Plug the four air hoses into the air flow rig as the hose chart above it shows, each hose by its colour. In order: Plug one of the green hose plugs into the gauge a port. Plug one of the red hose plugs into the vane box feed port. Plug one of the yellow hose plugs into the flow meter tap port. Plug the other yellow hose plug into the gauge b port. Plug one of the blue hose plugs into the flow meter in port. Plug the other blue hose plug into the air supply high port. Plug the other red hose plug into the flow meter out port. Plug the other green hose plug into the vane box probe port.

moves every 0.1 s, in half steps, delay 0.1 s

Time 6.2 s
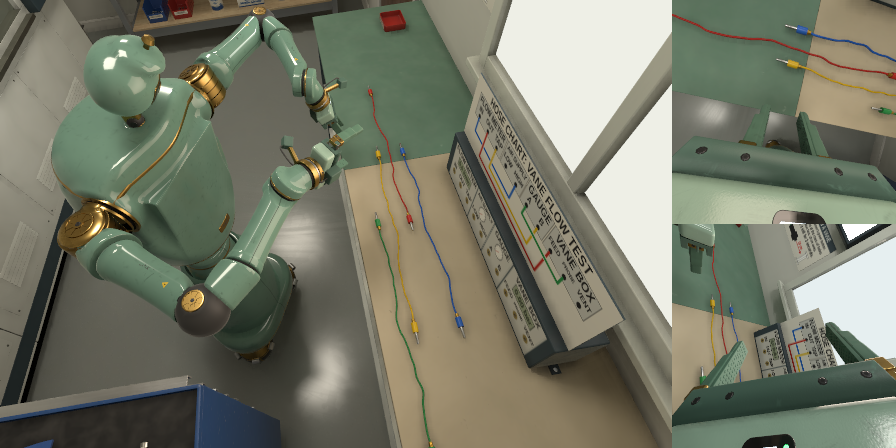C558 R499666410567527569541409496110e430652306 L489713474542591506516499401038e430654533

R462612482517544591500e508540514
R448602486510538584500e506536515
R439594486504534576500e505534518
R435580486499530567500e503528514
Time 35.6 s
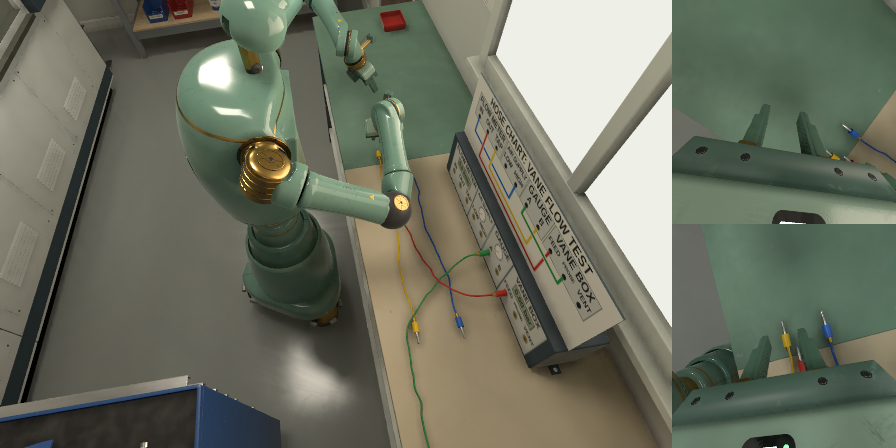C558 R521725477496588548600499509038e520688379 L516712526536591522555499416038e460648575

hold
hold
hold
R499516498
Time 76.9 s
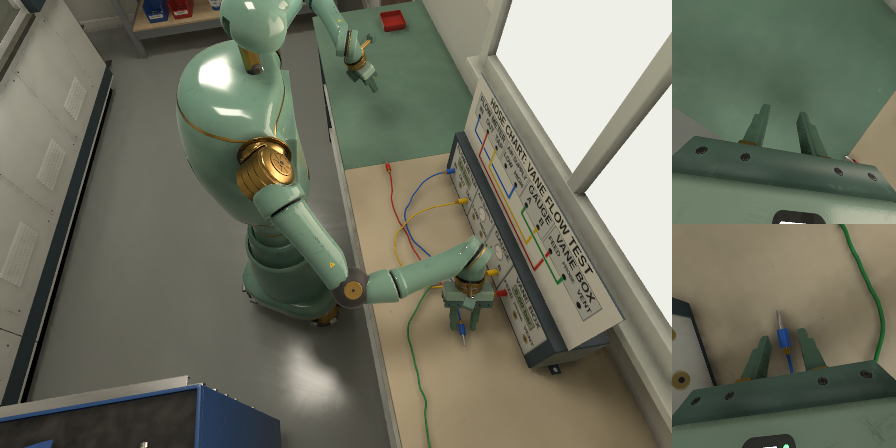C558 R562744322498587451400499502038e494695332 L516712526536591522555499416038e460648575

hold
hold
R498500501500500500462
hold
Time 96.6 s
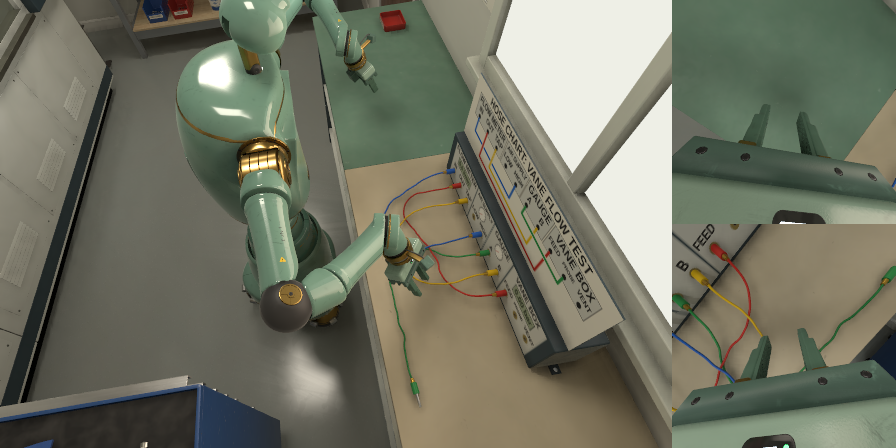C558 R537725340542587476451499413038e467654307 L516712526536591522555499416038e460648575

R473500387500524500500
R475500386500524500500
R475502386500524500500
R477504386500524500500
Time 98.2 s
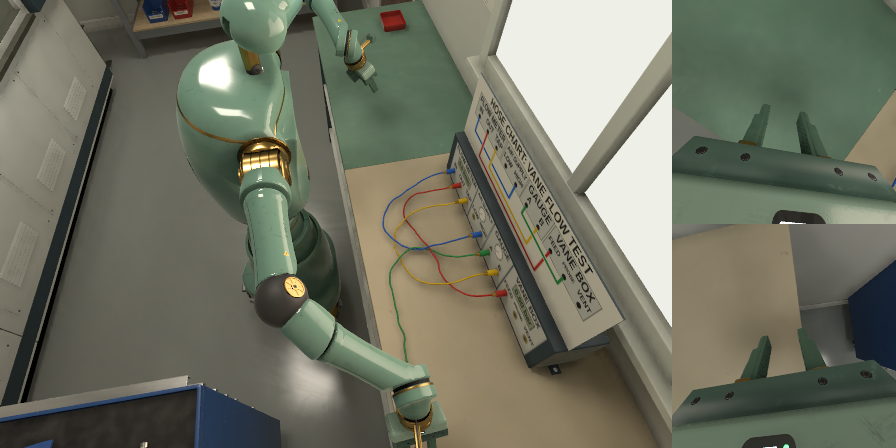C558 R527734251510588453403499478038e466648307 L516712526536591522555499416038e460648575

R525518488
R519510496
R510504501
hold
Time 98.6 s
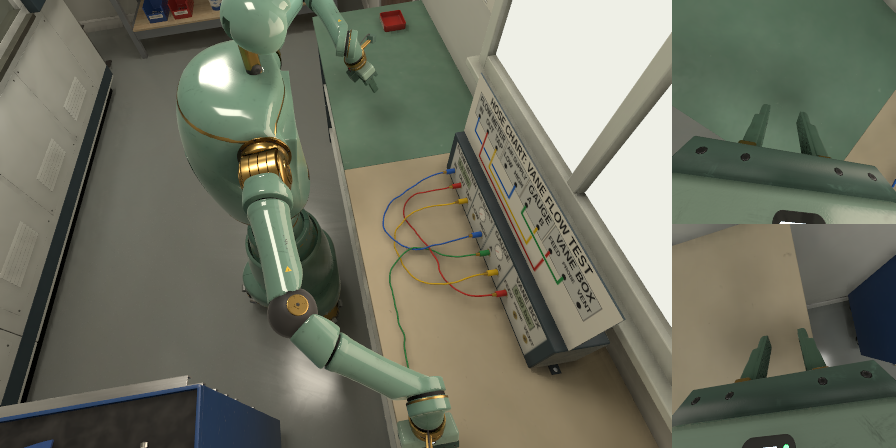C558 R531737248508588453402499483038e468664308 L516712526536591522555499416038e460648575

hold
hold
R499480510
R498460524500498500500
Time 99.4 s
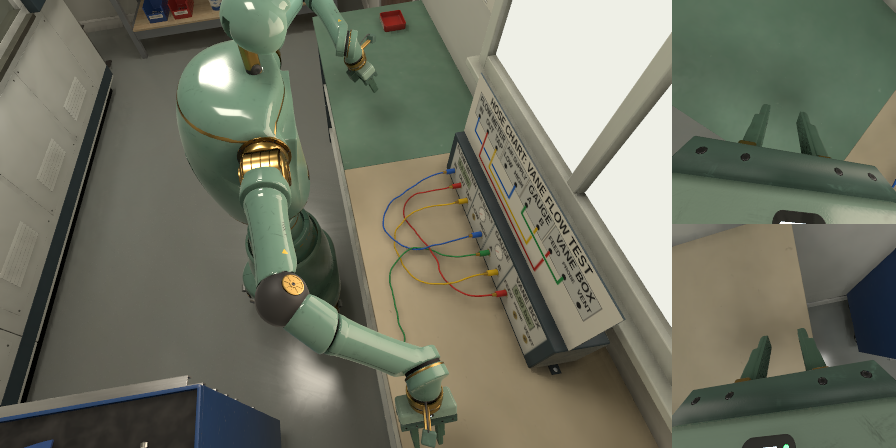C558 R530728261509587452402499481038e466647308 L516712526536591522555499417038e460648575

R483506597503498501500e495462507
R486518593e497482504
R490528579500498500500e502504499
R491536562500498500500
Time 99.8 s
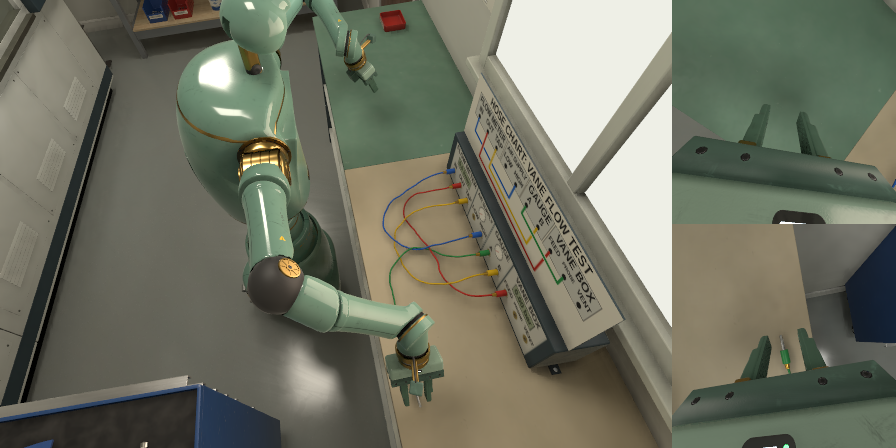C558 R527730281509587452402499480038e466636309 L516712526536591522555499417038e460648575

R495536540503498501500
R498528517
R498518505
hold
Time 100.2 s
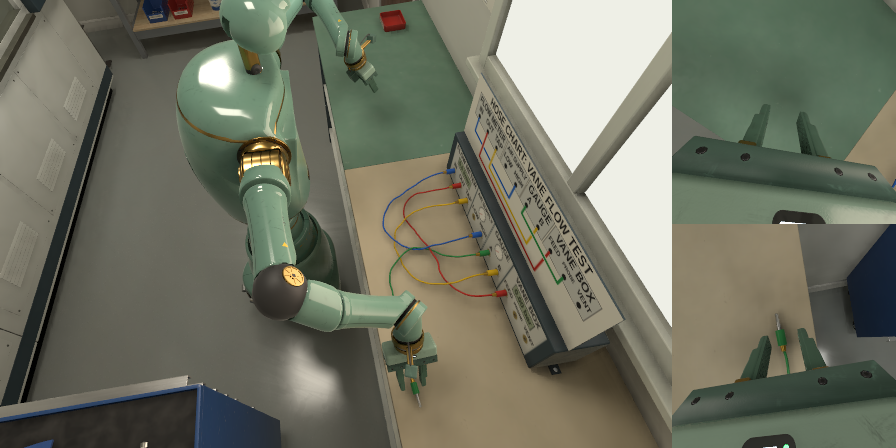C558 R526737288510588453402499479038e467641309 L516712526536591522555499416038e460648575

hold
R500500500
hold
hold
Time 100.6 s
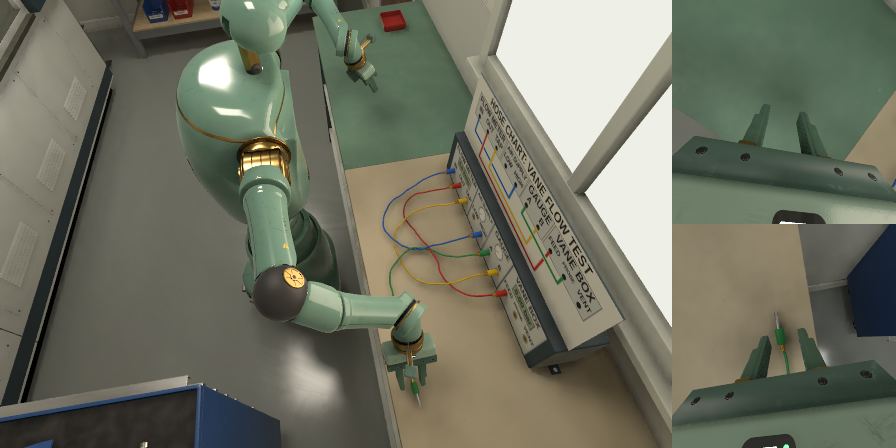C558 R526738288510588453402499479038e467642308 L516712526536591522555499416038e460648575

R508520498
R514540497
R511544496
R504532500
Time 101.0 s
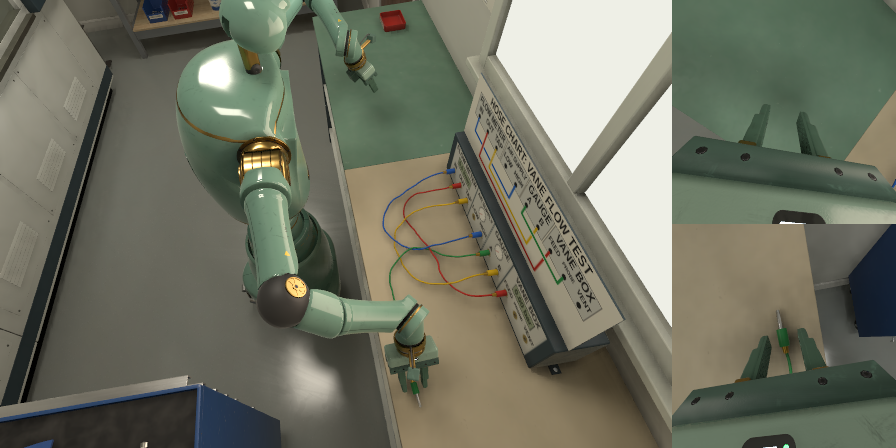C558 R528743287509588453402499479038e467649308 L516712526536591522555499416038e460648575

R501514502
hold
hold
hold
R499500498500498500462
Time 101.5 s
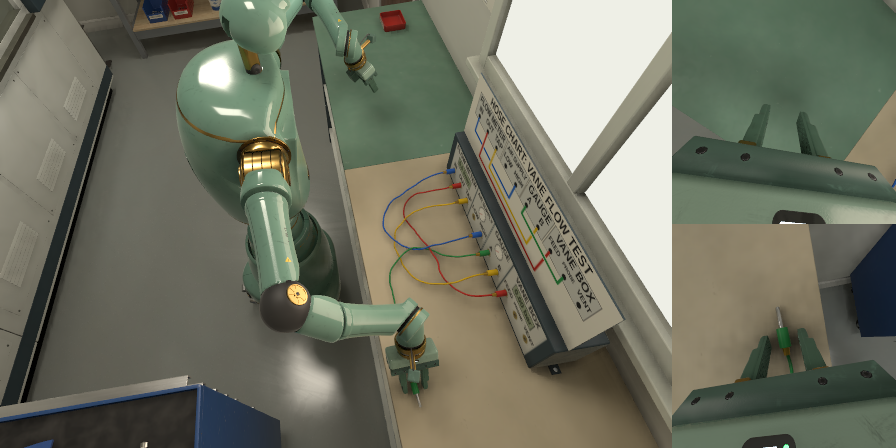C558 R528746287509588453402499479038e467654307 L516712526536591522555499416038e460648575

hold
hold
R498500501
R501490502500498500500
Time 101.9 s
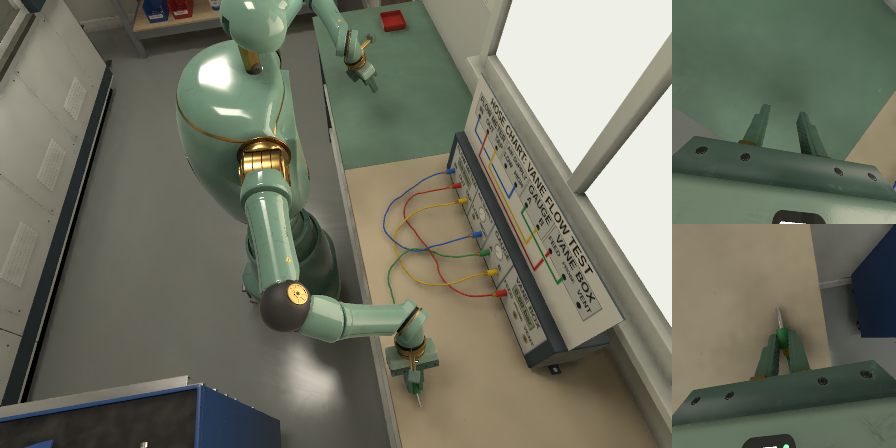C558 R528746287510588453403499478014e467654307 L516712526536591522555499416038e460648575

R505476504500494500500
R509466508500484500500
R517466513500472500500
R524470519500466500500
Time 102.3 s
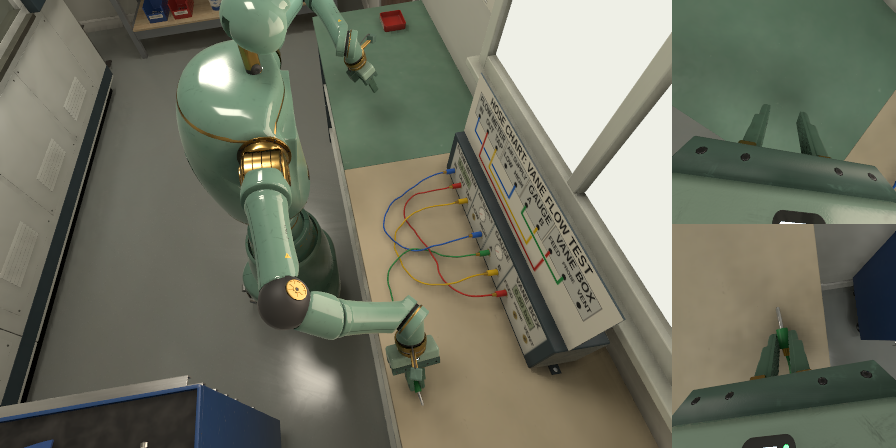C558 R529742288513588453404499472014e467649307 L516712526536591522555499416038e460648575

R528474521500464500500
R530478524500462500500
R534478527500462500500
R537480529502464499500
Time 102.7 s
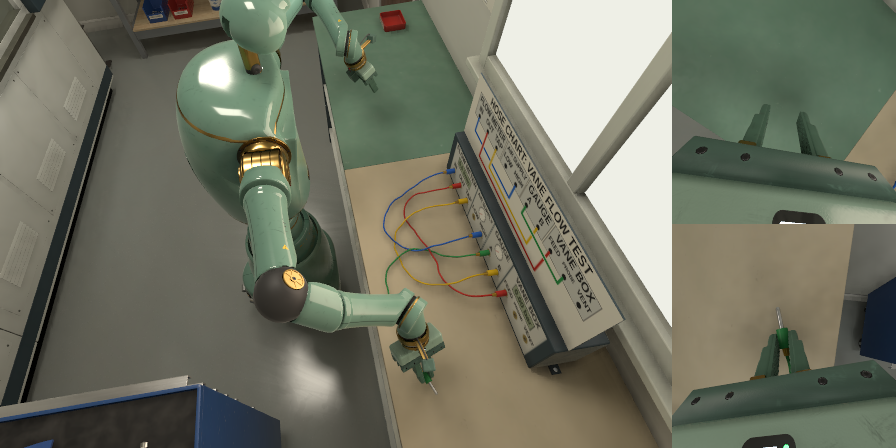C558 R536736293526588459417498445014e467642308 L516712526536591522555499416038e460648575

R541482532502464499500
R543486535499462498500
R544488537499462498500
R546490536500464500500
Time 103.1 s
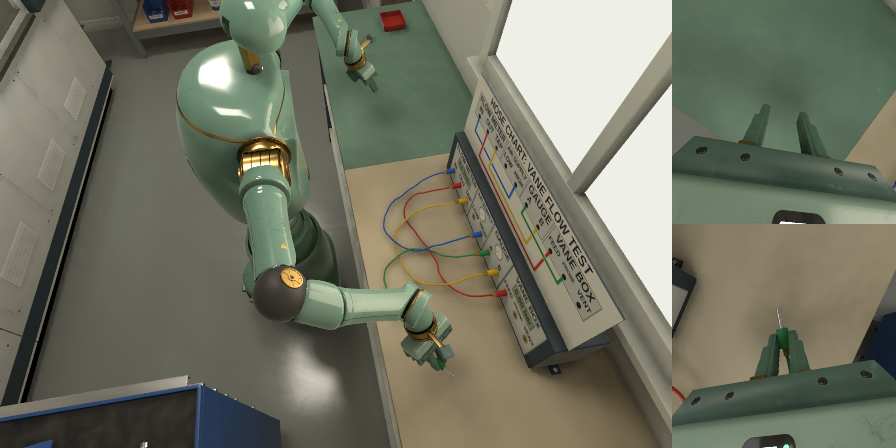C558 R545733300536587468435499424014e467644308 L516712526536591522555499416038e460648575

R547492538500464500500
R548496540500462500500
R548496540502462499500
R547498538502464499500
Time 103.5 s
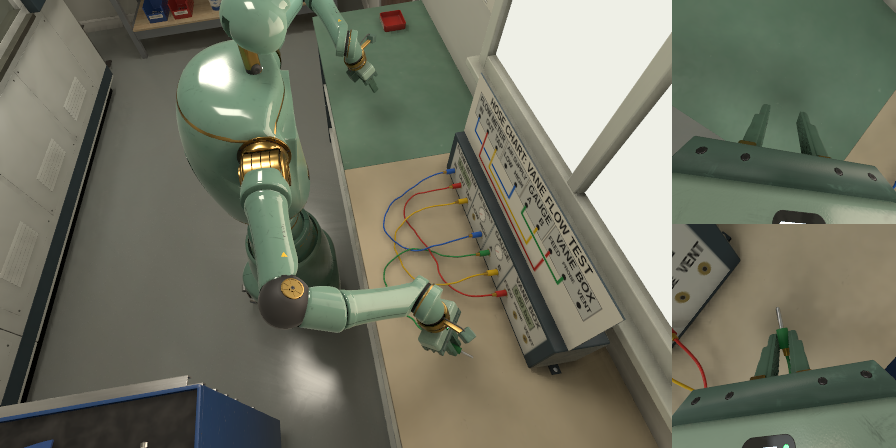C558 R554731307542588477455498411014e467651307 L516712526536591522555499416038e460648575

R546500536500464500500
R546502536499462498500
R545502535499462498500
R542504534500464500500
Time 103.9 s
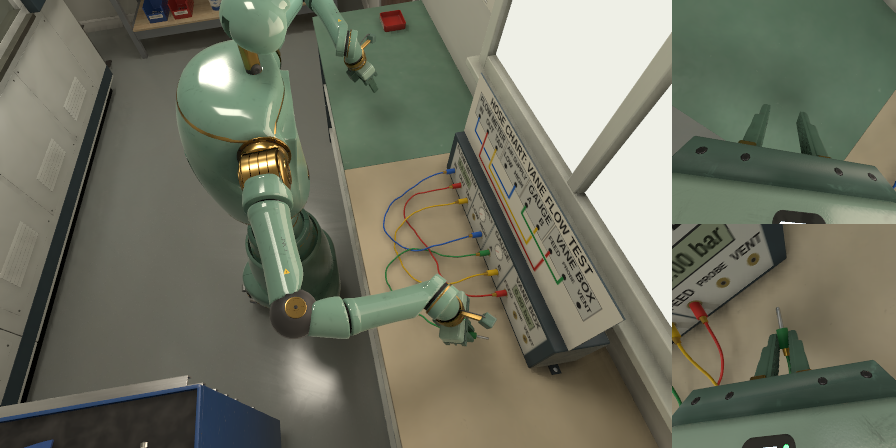C558 R564731314547588490481499402014e468669309 L516712526536591522555499416038e460648575

R540506530500464500500
R536508528499466498500
R534508524499472498500
R531510519500482500500
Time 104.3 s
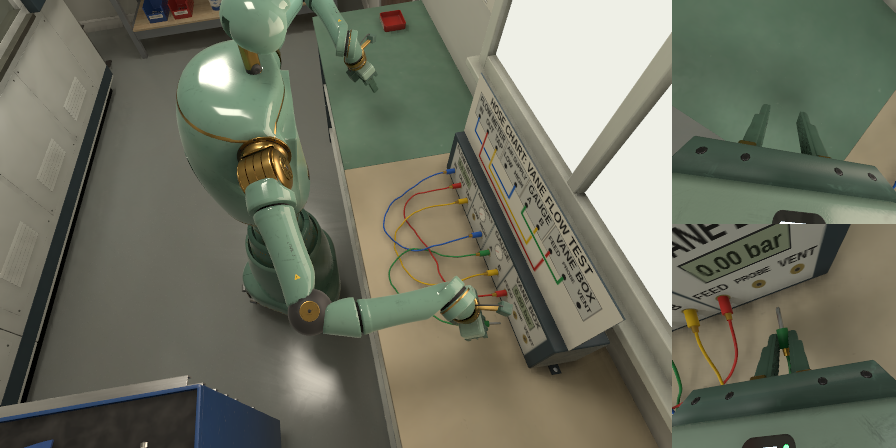C558 R574733321548588503508499400014e475681314 L516712526536591522555499416038e460648575

R528512514500492500500
R521510509
R509506504
hold
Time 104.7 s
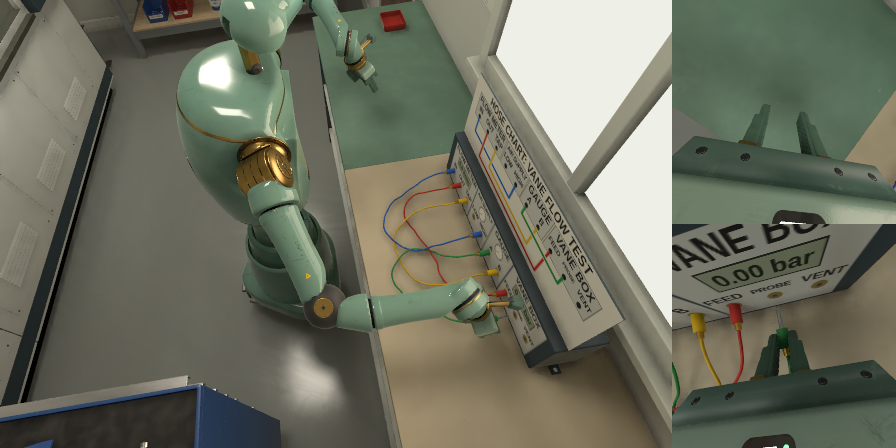C558 R580735324547588507516499401014e481686319 L516712526536591522555499416038e460648575

R500500500
hold
hold
hold
R507498501
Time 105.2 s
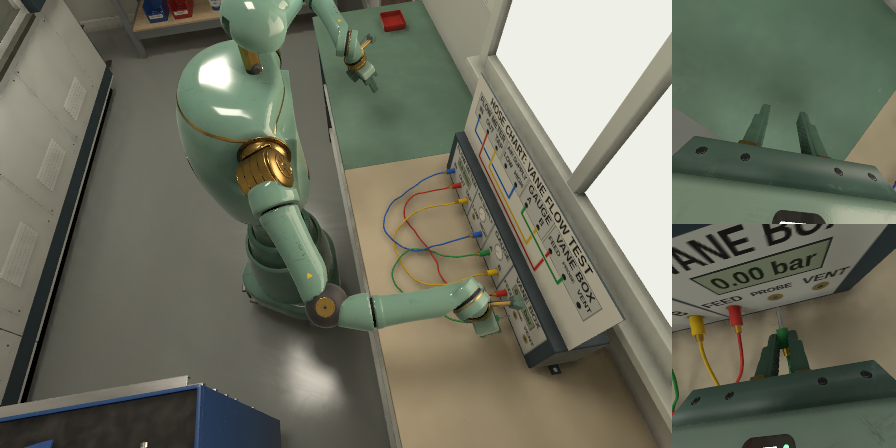C558 R580736324547588507516499401014e481687319 L516712526536591522555499416038e460648575

R516496500499500503500
R520496503
R521496504
R526498506
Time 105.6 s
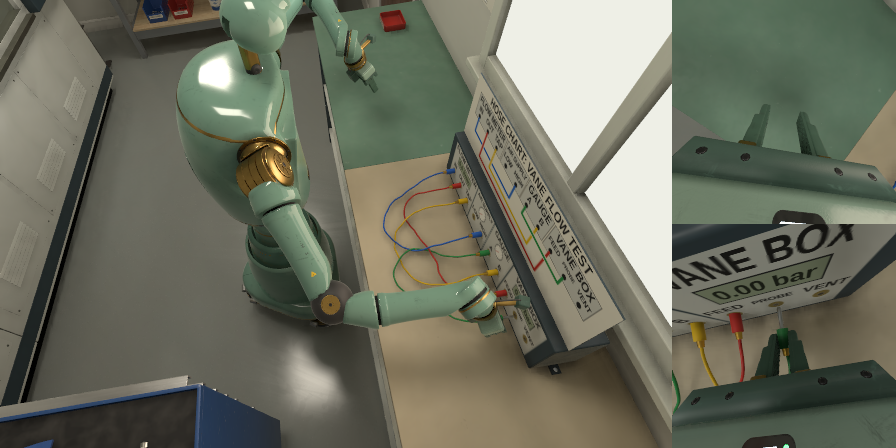C558 R584736324546588507516499401014e486688322 L516712526536591522555499416038e460648575

R531498506
R532498505
R531496503
R529496502
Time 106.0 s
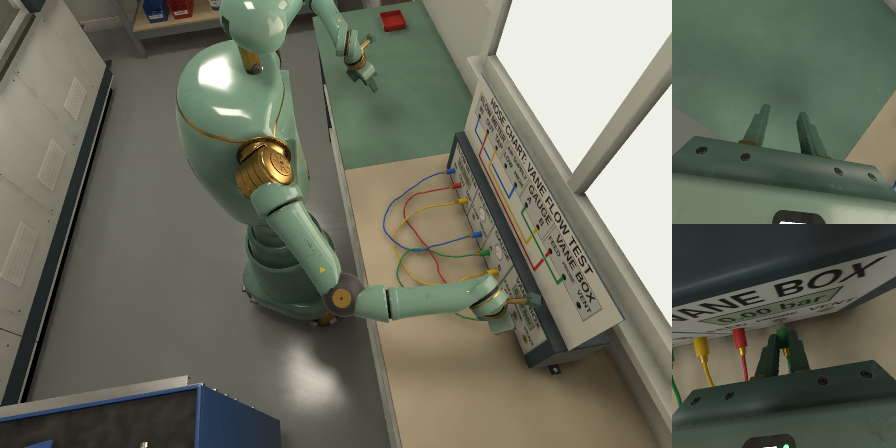C558 R588736325545589507517499401014e491689326 L516712526536591522555499416038e460648575

R526498501
hold
R509498500
R501498497
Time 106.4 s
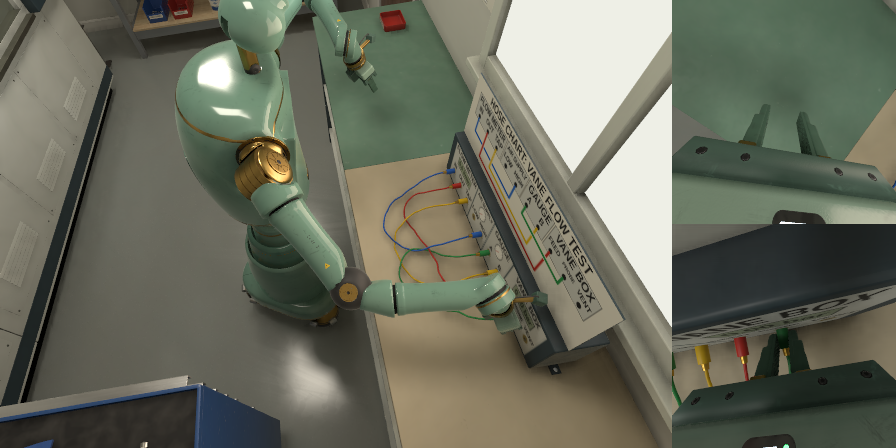C558 R591735326544589507517499401014e494689329 L515712526536591522555499416038e460648575

R494496497
R492496498
hold
hold
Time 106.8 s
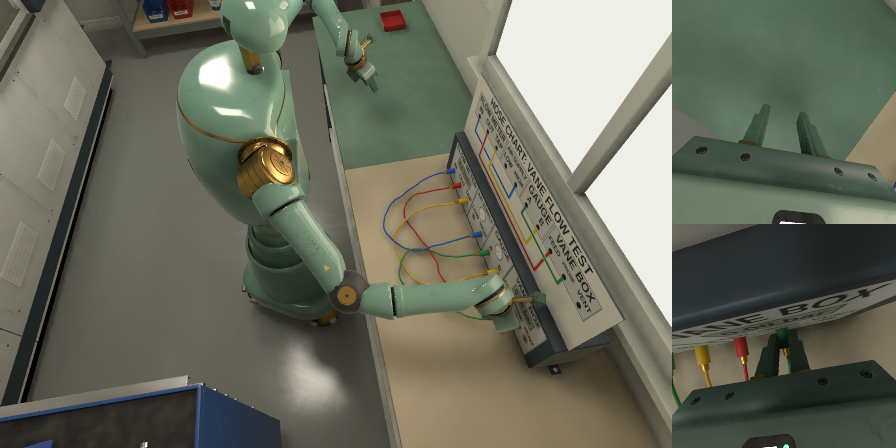C558 R591736326546589507516499401014e493689327 L516712526535591522555499417038e460648575

R498496501 B500500500
hold
hold
hold
R498498501500500500500
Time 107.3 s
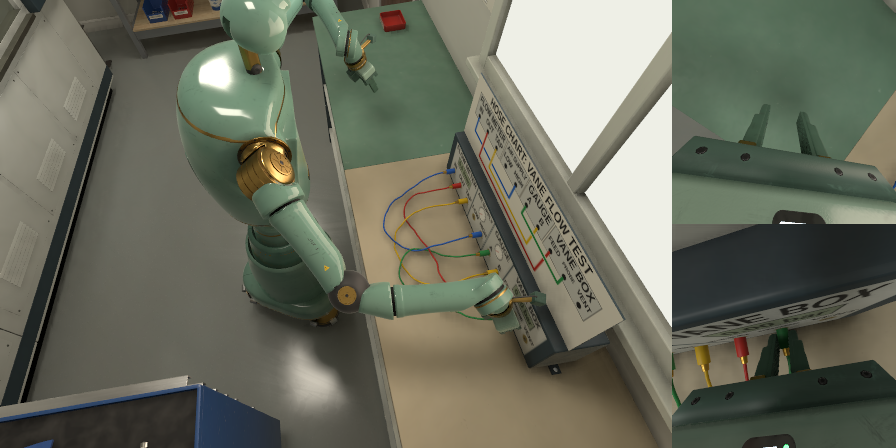C558 R591736326546589507516499401014e493689327 L516712526536591522555499417038e460648575

hold
hold
hold
R498498501500500500536
hold
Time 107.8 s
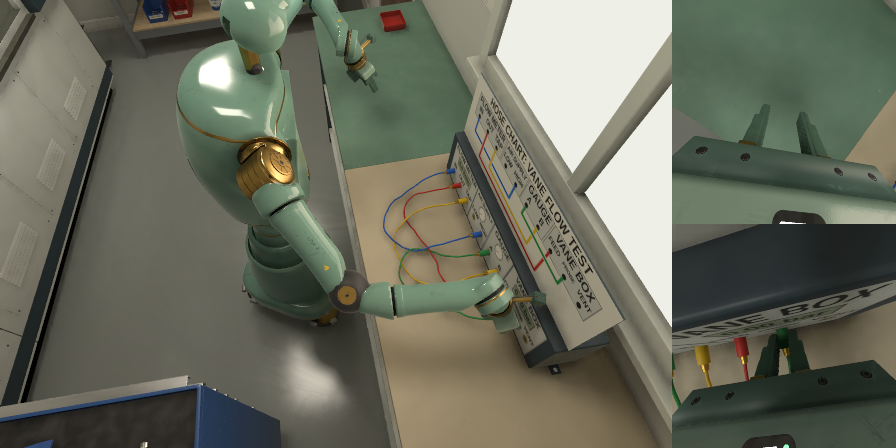C558 R591736326546589506516499401014e493689328 L516712526536591522555499417038e460648575

hold
hold
hold
R495486498501500497500
R486468496
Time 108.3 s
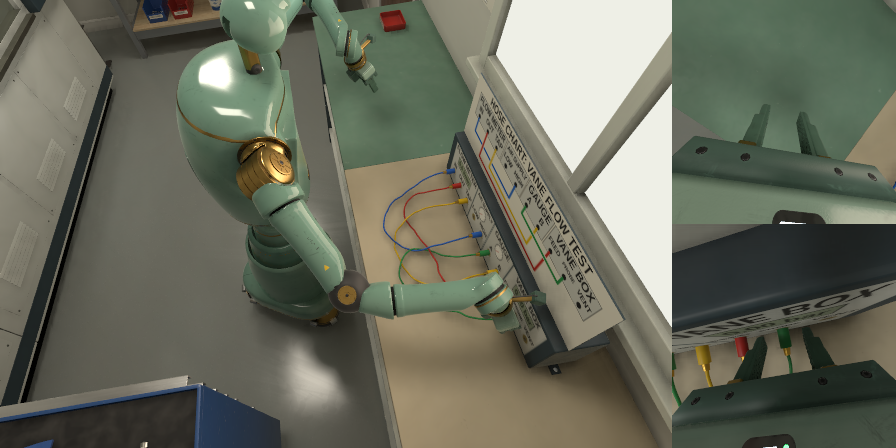C558 R591735326546589506516499401050e493689328 L516712526536591522555499417038e460648575

R475446493
R468430493
R459428493
R448432493
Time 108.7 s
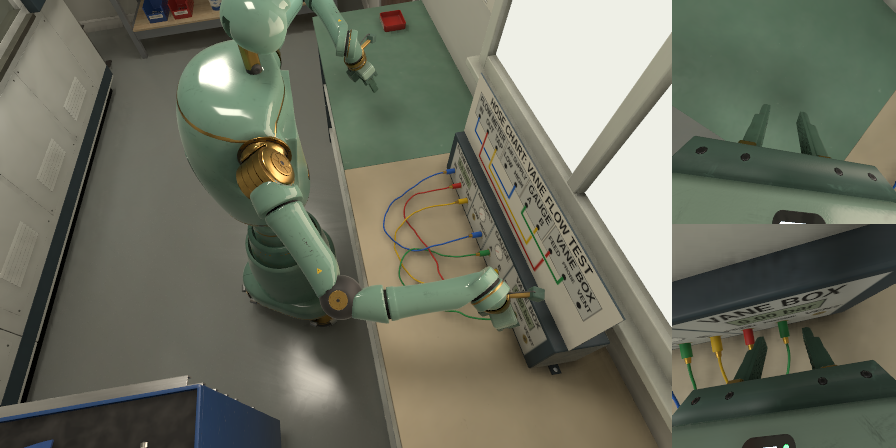C558 R587725325547588506516499401050e488684322 L516712526536591522555499417038e460648575

R442444491
R441456489
R447468491
R458478494
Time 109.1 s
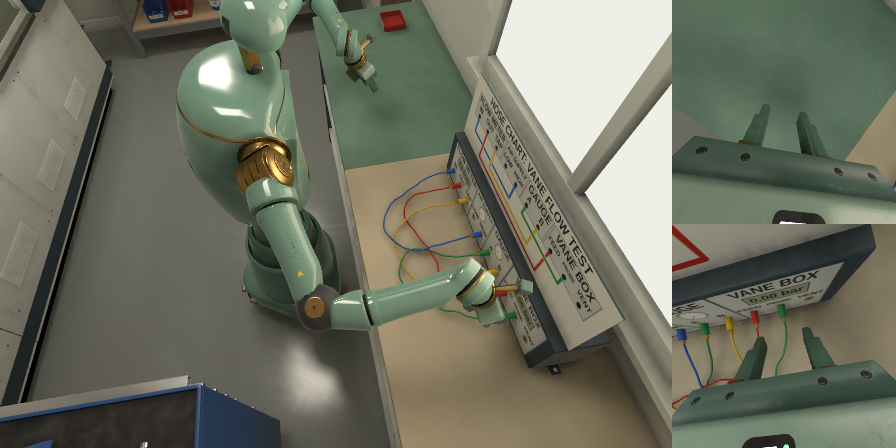C558 R574712323547588506516498401050e475671311 L516712526536591522555499417038e460648575

R476488498
R490494499
R497498499
hold
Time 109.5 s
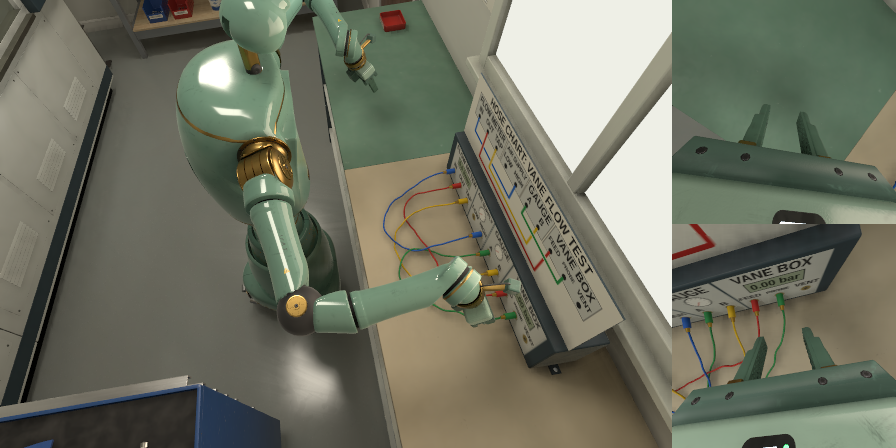C558 R569710322547588507516499401050e471666309 L516712526536591522555499417038e460648575

hold
hold
hold
hold
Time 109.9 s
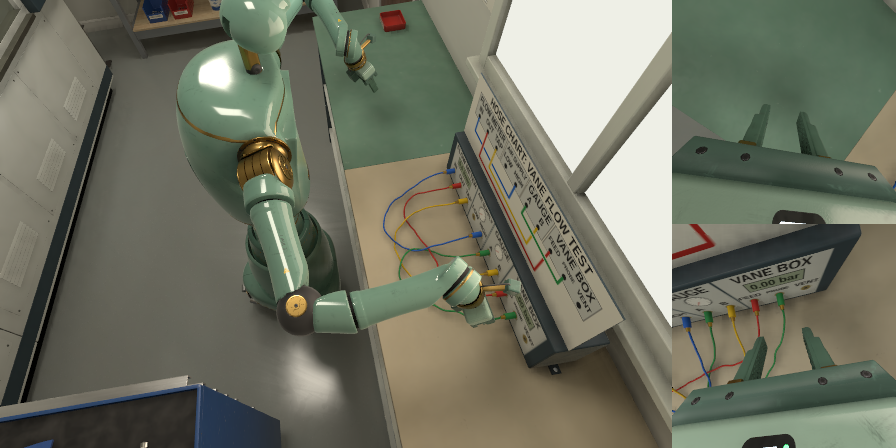C558 R569710322547588507516499401050e471666309 L516712526536591522555499417038e460648575

hold
hold
hold
